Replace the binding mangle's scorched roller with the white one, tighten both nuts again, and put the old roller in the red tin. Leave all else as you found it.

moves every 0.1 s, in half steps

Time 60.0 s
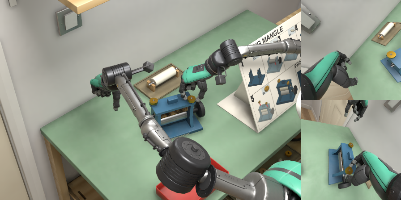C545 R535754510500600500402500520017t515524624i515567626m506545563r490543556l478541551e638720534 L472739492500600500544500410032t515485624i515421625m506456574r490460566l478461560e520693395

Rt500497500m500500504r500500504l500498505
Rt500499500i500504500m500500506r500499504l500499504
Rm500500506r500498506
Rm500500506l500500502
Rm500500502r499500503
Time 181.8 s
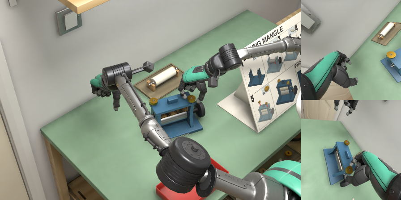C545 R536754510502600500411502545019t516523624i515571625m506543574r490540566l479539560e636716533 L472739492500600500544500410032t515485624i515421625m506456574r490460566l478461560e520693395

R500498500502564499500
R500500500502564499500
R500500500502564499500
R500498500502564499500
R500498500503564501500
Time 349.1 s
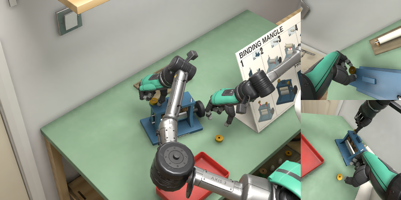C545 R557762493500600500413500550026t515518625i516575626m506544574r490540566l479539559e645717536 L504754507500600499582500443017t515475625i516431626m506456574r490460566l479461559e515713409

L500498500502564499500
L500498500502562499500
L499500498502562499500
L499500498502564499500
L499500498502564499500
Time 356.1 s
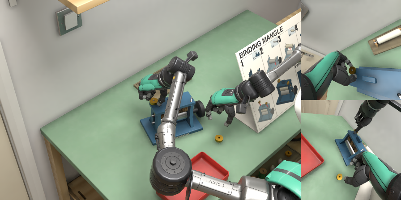C545 R557762493500600500413500550026t515518625i516575626m506544574r490540566l479539559e645717536 L504754507501600500583499445016t515475624i515431626m507457574r490460566l479461560e514718409

L500500500500510500500
L501500502500534500500
L500500500500554500500
L499498498502562499500
L499498498502562499500
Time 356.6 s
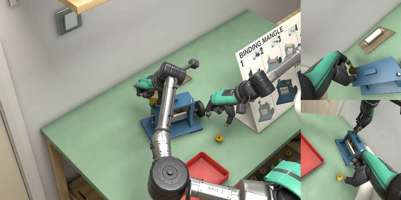C545 R557762493500600500413500550026t515518625i516575626m506544574r490540566l479539559e645717536 L504754507501600500561499420016t515475624i515431626m507457574r490460566l479461560e513720404

L500498500502564499500
L500498500502554499500
L497498499501530502500
hold
hold
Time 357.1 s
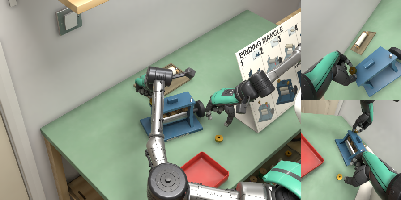C545 R557762493500600500413500550026t515518625i516575626m506544574r490540566l479539559e645717536 L504754507500600500528500404016t515475624i515431626m507457574r490460566l479461560e512723401

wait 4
Lt500496500i500506499
hold
Lt500499500i500506500
Lt500499500i500501500
Lt501495499i501505499r500500499l500500499
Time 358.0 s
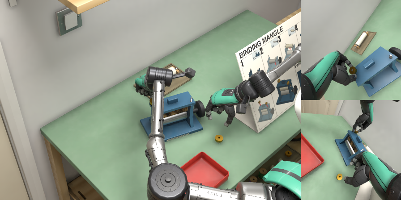C545 R557762493500600500413500550026t515518625i516575626m506544574r490540566l479539559e645717536 L504754507500600500528500404013t515474624i515436625m507457574r490460566l479461560e512723401

Lt501490498i502509497m500500497r500500497l500500497
Lt501488497i502510497
Lm500500497r500500497l501500497
Lt501488497i501511497m500500497r500500497l501500498
Lm500500497l501500498
Lm500500497r500500497l500500498
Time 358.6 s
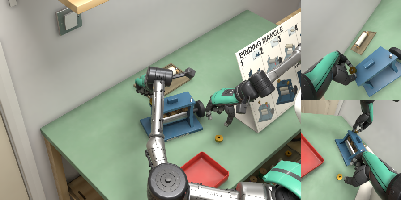C545 R557762493500600500413500550026t515518625i516575626m506544574r490540566l479539559e645717536 L504754507500600500528500404011t515473624i515436625m507456568r490460561l479461555e512723401

hold
Lm500500497r500499497l500500498
hold
Lm500500497r500499498l500499498
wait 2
Lm500499499r500499499l500499499
hold
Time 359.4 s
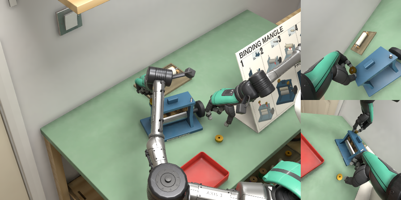C545 R557762493500600500413500550026t515518625i516575626m506544574r490540566l479539559e645717536 L504754507500600500528500404012t515473624i515436625m507456563r490459557l478459551e512723401

hold
Lr499498499l500499500
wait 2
L502500499500498500500
L502500499500488500500
L502500499500480500500
L502498499500478500500
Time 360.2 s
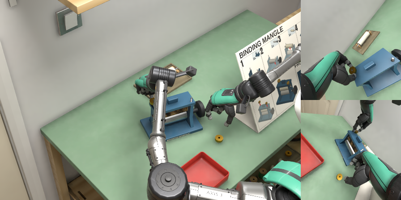C545 R557762493500600500413500550026t515518625i516575626m506544574r490540566l479539559e645717536 L504754507500600500536500407012t514472624i515436625m507455563r490457556l478458551e512723401

L500498500500478500500
L500500500500478500500
L500500500500478500500
L502500499500478500500
L502498499500478500500
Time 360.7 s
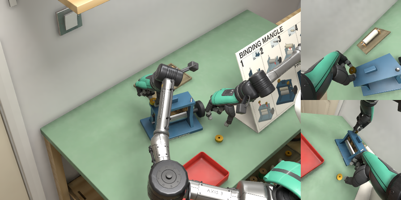C545 R557762493500600500413500550026t515518625i516575626m506544574r490540566l479539559e645717536 L504754507500600501555500417012t514472624i515436625m507455563r490457556l478458551e513722402

L500498500500478500500
L500500500500478500500
L502500499500478500500
L500498500500478500500
L500500500498478501500
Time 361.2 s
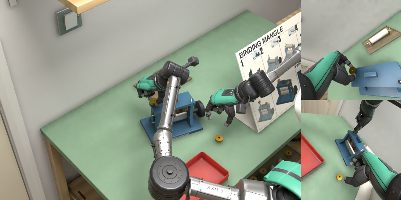C545 R557762493500600500413500550026t515518625i516575626m506544574r490540566l479539559e645717536 L504754507501600501570500428012t514472624i515436625m507455563r490457556l478458551e513721405

L502500499498478501500
L502500499500478500500
L500500500500478500500t504489497
L500498500499478498500
L502498499500478500500
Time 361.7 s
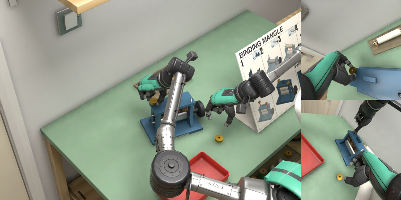C545 R557762493500600500413500550026t515518625i516575626m506544574r490540566l479539559e645717536 L504754507501600500584499445012t515473624i515436625m507455563r490457556l478458551e514720409

L503500501500478500500
L503500501500478500500
L503498501498478501500
L500498500498478501500
L500498500500478500500
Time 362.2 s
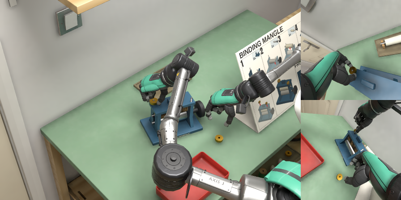C545 R557762493500600500413500550026t515518625i516575626m506544574r490540566l479539559e645717536 L504754507500600500593500463012t515473624i515437625m507455563r490457556l478458551e515720413

L502498499500482500500
L503498501500490500500
hold
hold
L500500500500490500500
